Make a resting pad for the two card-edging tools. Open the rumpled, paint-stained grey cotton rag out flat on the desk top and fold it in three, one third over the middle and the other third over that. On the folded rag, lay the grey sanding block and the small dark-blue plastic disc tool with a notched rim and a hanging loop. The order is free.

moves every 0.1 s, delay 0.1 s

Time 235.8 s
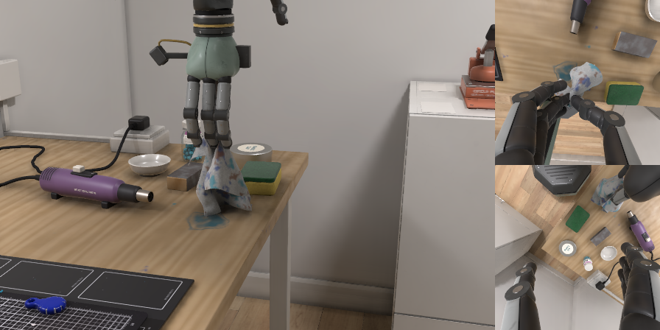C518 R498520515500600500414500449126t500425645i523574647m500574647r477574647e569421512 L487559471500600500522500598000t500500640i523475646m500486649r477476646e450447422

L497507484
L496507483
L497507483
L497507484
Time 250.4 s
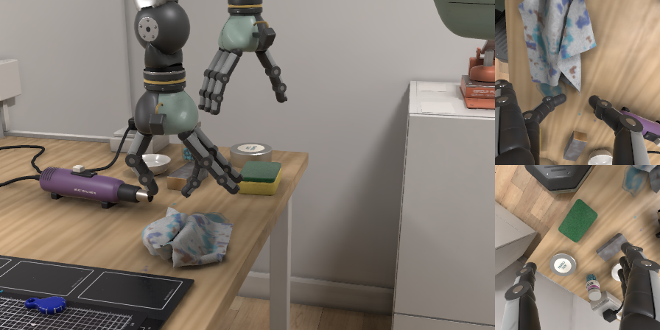C518 R498555515500600500414500449126t500425645i523574647m500574647r477574647e569456512 L470578463500600500400500508034t500527645i523401632m500475647r477400632e445478401

L500508500
L501508499
L501508499500500500500
L501508499
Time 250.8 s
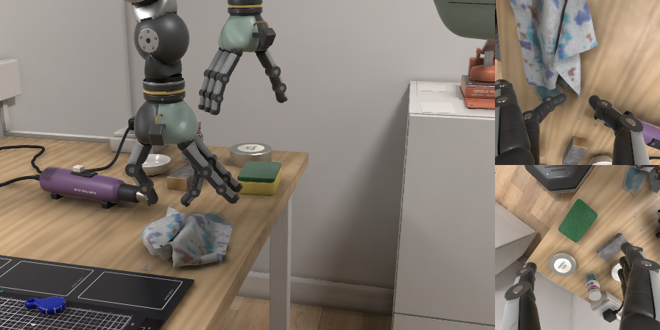C518 R498555515500600500414500449126t500425645i523574647m500574647r477574647e569456512 L470581463500600500400500508034t500527645i523401632m500475647r477400632e445479401

L501507499
L501506499
L501505499
L501504499
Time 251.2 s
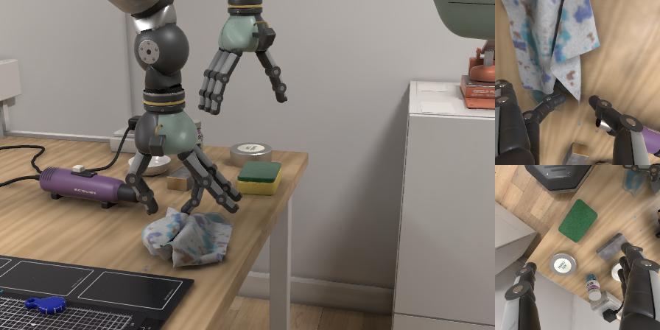C518 R498555515500600500414500449126t500425645i523574647m500574647r477574647e569456512 L470585463500600500400500508034t500527645i523401632m500475647r477400632e446481402

L501502500
hold
L501499500
hold
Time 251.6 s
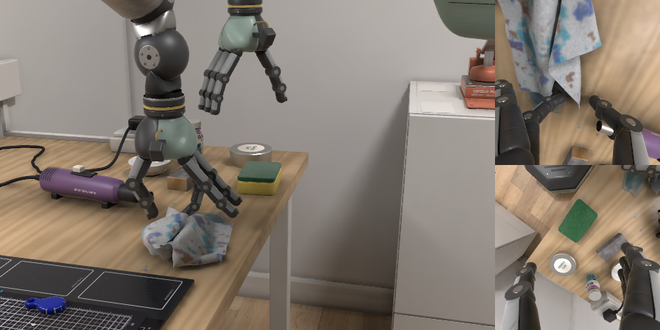C518 R498555515500600500414500449126t500425645i523574647m500574647r477574647e569456512 L470586463500600500400500508034t500527645i523401632m500475647r477400632e446481402

Lt500499500i500496497m500502500r500497497
Lt500495500m500505500
Lm500505500
Lt500495500m500505500
Lt500495500m500505500
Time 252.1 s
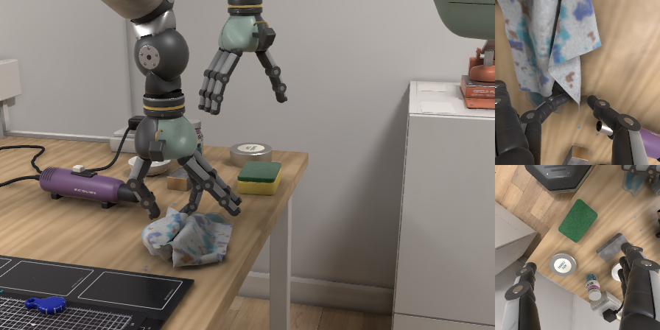C518 R498555515500600500414500449126t500425645i523574647m500574647r477574647e569456512 L470586463500600500400500508026t500523645i523398630m500479647r477401632e446481402

Lt500495500m500505500
Lt500495500m500506500
Lt500495500m500506500
Lt500496500m500506500
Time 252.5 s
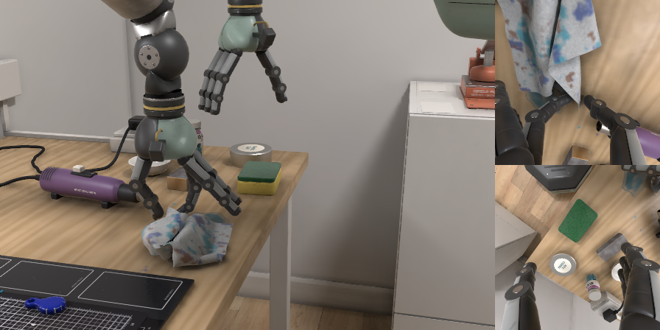C518 R498555515500600500414500449126t500425645i523574647m500574647r477574647e569456512 L470586463500600500400500508013t500517645i523397629m500486647r477401632e446481402

Lt500496500m500506500
Lt500496500m500506499
Lt500496500m500506499
Lt500496500m500504500
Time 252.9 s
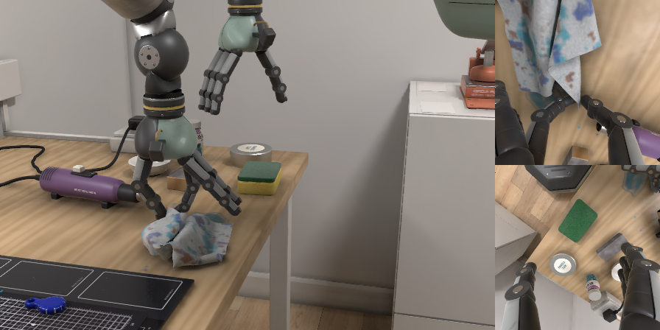C518 R498555515500600500414500449126t500425645i523574647m500574647r477574647e569456512 L470586463500600500400500508002t500513645i523397629m500493646r477401632e446481402

Lt500496500m500504500
Lt500495500m500505500
Lt500495500m500506500
Lt500494499m500506499
Lt500493497i500501500m500511495r500497497
Lt500484492i500504503m500524487r500499499
Lt500476487i500506505m500534478r500502502
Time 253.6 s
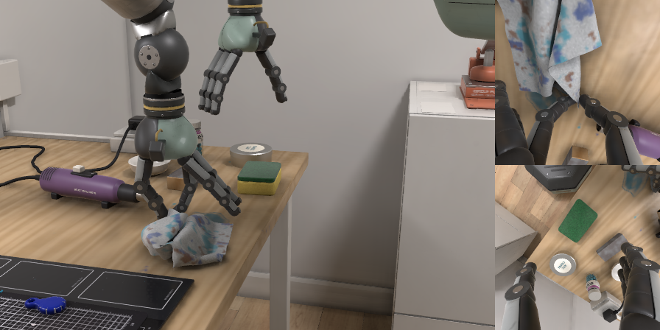C518 R498555515500600500414500449126t500425645i523574647m500574647r477574647e569456512 L470586463500600500400500508000t500511646i523399630m500495648r477402633e446481402

Lt500474486i500506505m500536475r500505504
Li500506505r500506504
Lt500475486i500507505m500536476r500505504
Li500507504r500505503
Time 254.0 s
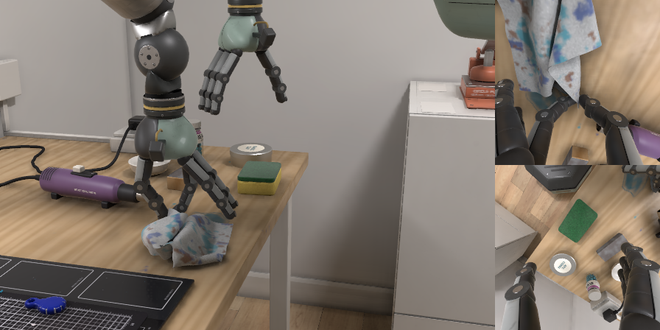C518 R498555515500600500414500449126t500425645i523574647m500574647r477574647e569456512 L470586463500600500400500508000t500510646i523407636m500495648r477408638e446481402

Li500507504r500506504
Li500507504
Li500507504r500504502
Li500507503
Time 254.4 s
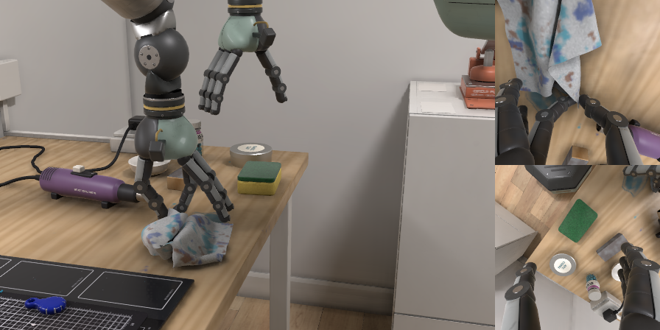C518 R498555515500600500414500449126t500425645i523574647m500574647r477574647e569456512 L470586463500600500400500508000t500510646i523415642m500495648r477414642e446481402

Li500506503r500502501
Li500505502r500504502
Li500503502
Ri500505498r500505498
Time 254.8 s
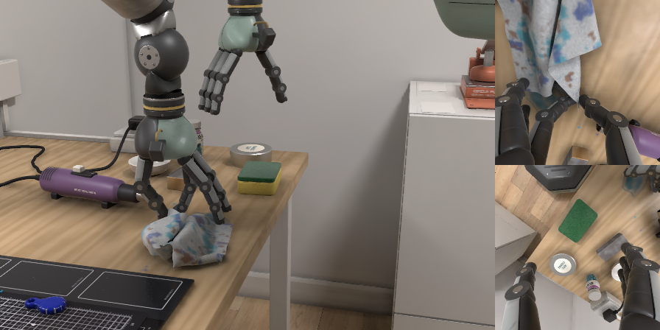C518 R498555515500600500414500449126t500425645i523574647m500574647r477574647e569456512 L470586463500600500400500508000t500510646i523422644m500495648r477418644e446481402

Ri500514493r500514493 Lr500502501
Ri500523487r500523487 Lr500502501
hold
Ri500513491r500513491
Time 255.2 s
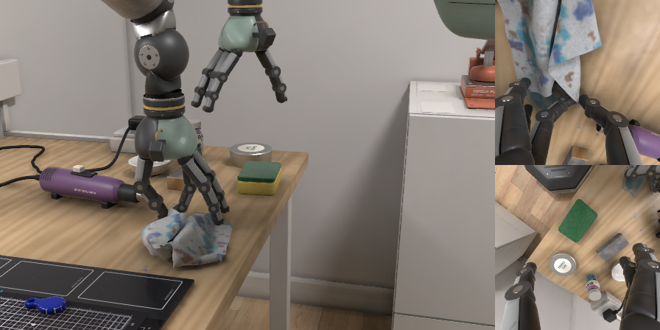C518 R498555515500600500414500449126t500425645i523594636m500574647r477594636e569456512 L470586463500600500400500508000t500510646i523422645m500495648r477420645e446481402

Ri500508493r500508493 Lr500501500
hold
Lr500501500
Lr500501500
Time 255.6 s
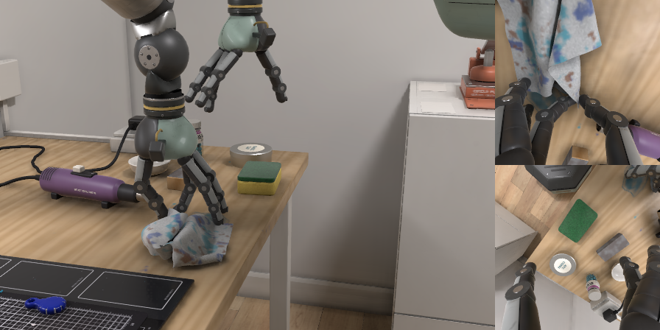C518 R498555515500600500414500449126t500424645i523602629m500574647r477602629e569456512 L470586463500600500400500508000t500510646i523423645m500495648r477422645e446481402

R502499499t500502500m500499500 L501498500
R503499497500498501500t500505500i500501500m500495500r500501500 L501494500500501500500
R504499495501497502500t500508500m500492500 L501490499500503500500
R505499493501496502500t500510500m500490500 L500487499500504500500
R505499492500496502500t500510500m500490500 L500486499500504500500
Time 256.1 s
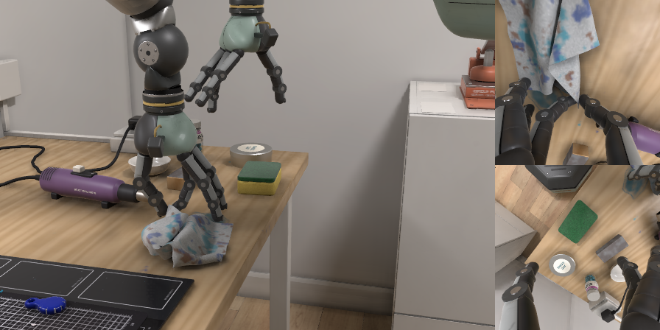C518 R499555514499600501416499447118t500431645i523603629m500567647r477603629e571455514 L469584462500600500401500511000t500510646i523423645m500495648r477422645e445480401

R505500492500495502500t500509499m500490499 L500487499500504500500
R505500491501495502500t500507499m500490499 L500488499500505500500
R505500491501494502500t500506500m500489500 L499491499500508500500
R505500490501494502500t500506500m500489500 L499493499500511500500
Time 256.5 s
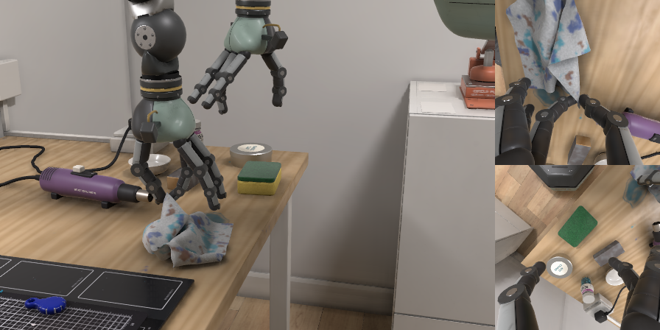C518 R500555511496600501419498441097t500441645i523603629m500555646r477603629e573454516 L469579462500600500401500517000t500510646i523423645m500495648r477422645e445478399

R505501489501494503500t500507500m500489500 L499494499500513500500
R505502488501493503500t500508500m500489500 L499494499500515500500
R505502488501493503500t500509500m500489500 L499495499500516500500
R504502488501493503500t500509500m500488500 L498495499500517500500e500495502
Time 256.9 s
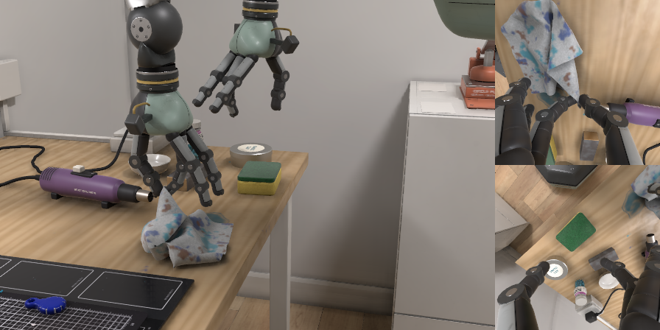C518 R502556506492600502426496432074t500448645i523603629m500540647r477603629e575454518 L468576462501600500408501538000t500510646i523423645m500495648r477422645e445477398

R504502487501493503500t500509500m500488500 L497495499500517501500
R504503486501492503500t500509500m500488500 L498495499500518501500
R504503486501492503500t500509500m500495500 L498497499500518500500
R503503486501492503500t500509500m500495500 L498497499500517500500
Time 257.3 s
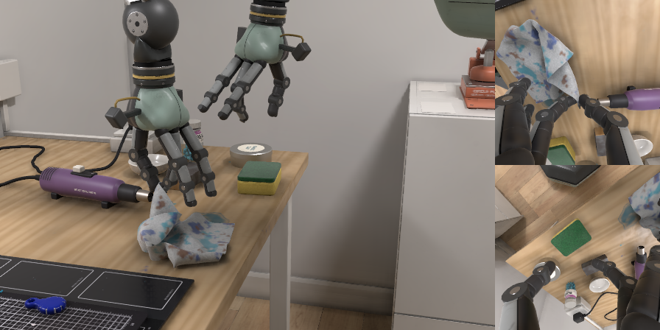C518 R503557500487599503435494425050t500458645i523603629m500526647r477603629e577453519 L466575462500600500421500561000t500510646i523423645m500495648r477422645e445475398

R503503485501492503500t500510500e500498499 L498498499500518500500
R503503486501492503500t500511500m500498500 L499498499500519500500
R503503485501492504500t500502499m500497499 L499498499500519500500
R503503485501492504500t500508498i500498502m500486496r500498502 L500499499500519500500
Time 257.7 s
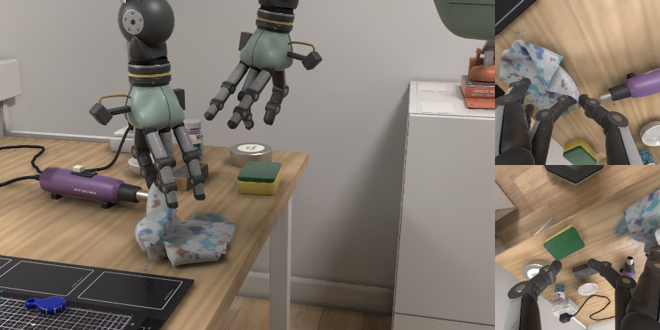C518 R504559494482598503445492417036t500469645i523603629m500523647r477603629e577453519 L465574461500600500441500581000t500510646i523423645m500495648r477422645e445475397

R503504485501493503500t500503499i500499500m500500501r500499500 L500500499500520500500
R502504485502494503500t500505500m500504501 L499499500500519500500e500496502
R500505484503495503500t500501500i500501499m500503501r500501499 L499499500501518500500
R500505483503495503500t500503501i500502498m500503501r500502498 L500499499501518500500
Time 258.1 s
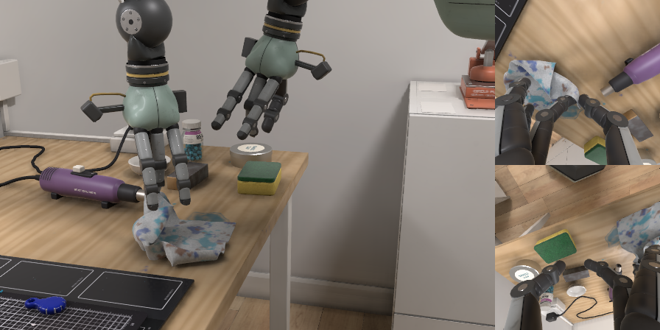C518 R504561488477597503454492412030t500473644i523599632m500521646r477599632e575453518 L464574461501600500467500594000t500510646i523423645m500495648r477422645e445474397

R499505483503496502500m500502500 L500500498500517501500
R498505485503496502500i500504496r500504496 L500498500500516501500
R498506484502496503500i500503498m500501500r500503498 L500498500500515500500
R498506484502496503500 L500499500500514500500
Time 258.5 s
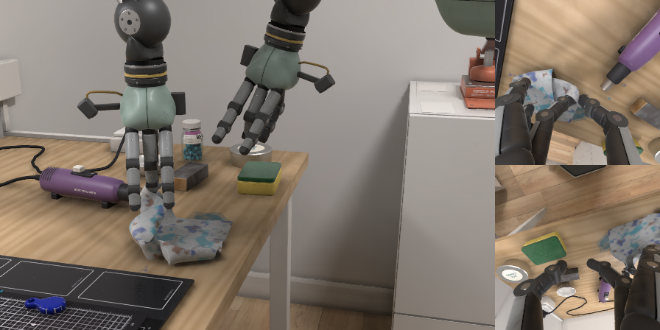C518 R503564481474596506460494409030t500475645i523599632m500523646r477599632e572455515 L464574461500600500492500600000t500510646i523423645m500495648r477422645e445474397

R497506484502496502500i500504497r500504497 L500499500500513500500
R496506484502496502500e491511492 L500499500500512500500
R495505484503497503500i500501499r500501499e493516495 L501499500500510500500e500498502
R496505485503497503500 L501499499500509500500
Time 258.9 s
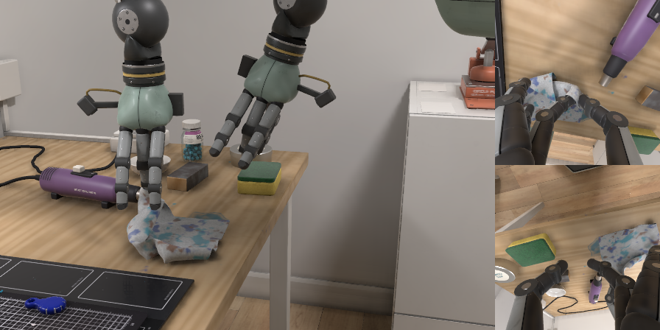C518 R501567474470595507465496406030t500476645i523602630m500523647r477602630e568460512 L463575461501600500510500599000t500510646i523423645m500495648r477422645e445474397

R496505486502497502500
R496506487502497502500i500502498r500502498e493514494
R496506487502497502500e495517496
R496505487501497502500e495514495
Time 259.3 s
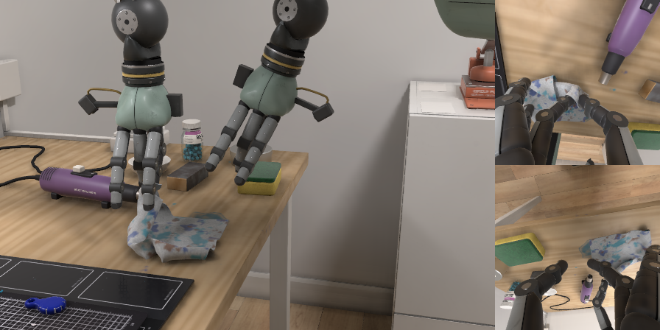C518 R498569468467594509470498405030t500476645i523601631m500523647r477601631e565465509 L463574461501600500517500599000t500510646i523423645m500495648r477422645e445473397

R496505489501498502500e495514495
R497504490502498501500e495514494
R497504490502498501500e495513495 Le499499502
R497503491501498502500e497512497
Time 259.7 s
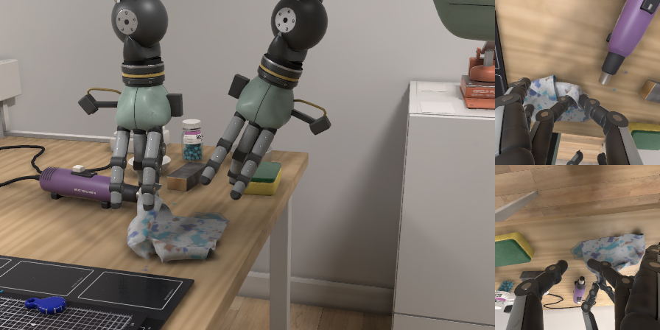C518 R496572463465593510473500404030t500476645i523601631m500523647r477601631e563471507 L463575461501600500516500599000t500510646i523423645m500495648r477422645e445474397

Re499506497
hold
R501499500
hold
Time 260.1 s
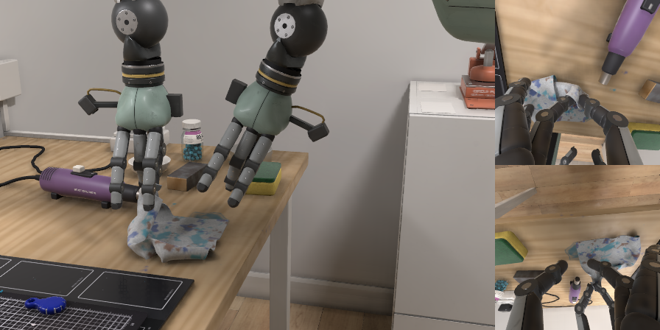C518 R495572462463593510474500403030t500476645i523601631m500523647r477601631e563472507 L463574461501600500516500599000t500510646i523423645m500495648r477422645e445474397

hold
hold
R502498499
R503498499
hold
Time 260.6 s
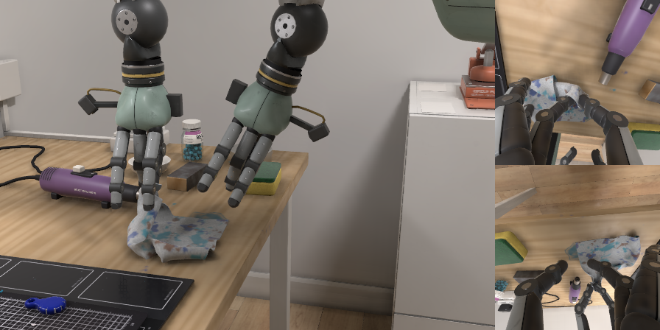C518 R496572461463593509474500403030t500476645i523601631m500523647r477601631e563472507 L463574461501600500516500599000t500510646i523423645m500495648r477422645e445474397

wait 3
R501499500
hold
hold
R500500499e499506500
R498501497500499500500e500510499 Le500498503
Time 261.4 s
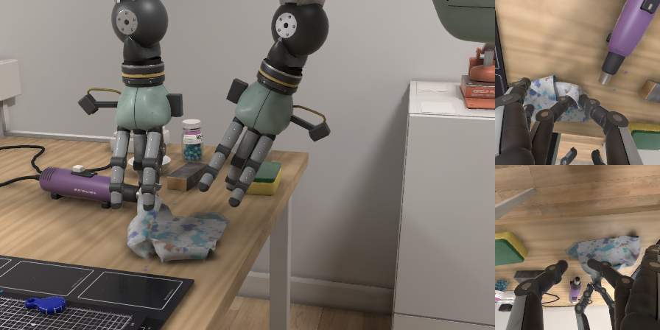C518 R496573461463593510474500403030t500476645i523601631m500523647r477601631e563473507 L463574461501600500516500599000t500510646i523423645m500495648r477422645e445474397

R497502496500498499500e499511498
R497503496e499511497 L501498501
R498506495500499500500e499515496 L502501499500501500500
R496504495500498500500e498513495
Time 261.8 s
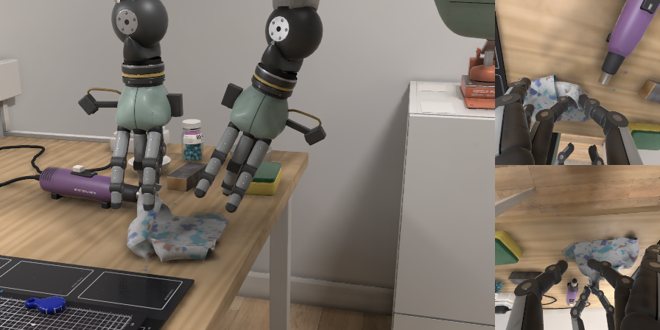C518 R494574460464593509476500403030t500476645i523601631m500523647r477601631e563477506 L463574461501600500517500599000t500510646i523423645m500495648r477422645e445472397

R496506495e498514495
R496506495500498500500e498514494
R496507495500498500500e499513495
R497509496500498500500e499514495
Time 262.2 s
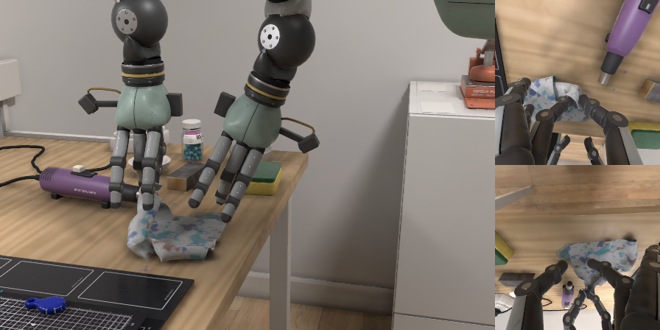C518 R492577458465593508479500402030t500476645i523601631m500523647r477601631e562482505 L463574461501600500517500598000t500510646i523423645m500495648r477422645e445473397

R497508497500498500500e500514496
R498508497500498499500e500514496
R498509497e500514496
R498509497e501514496
